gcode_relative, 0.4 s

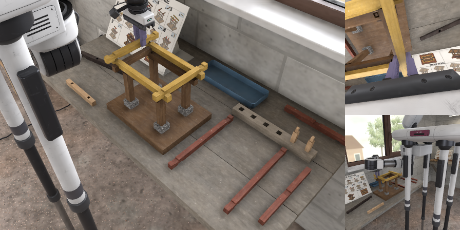R 597 118 252, 0 0 -100, 0 100 0, 17. Base. Camera -31 -699 925, 48 51 -72, 72 -70 -1

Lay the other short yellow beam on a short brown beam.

G91 G1 X0.0 Y-0.1 Z-11.0 A0.0 B0.0 C0.0 S0.2
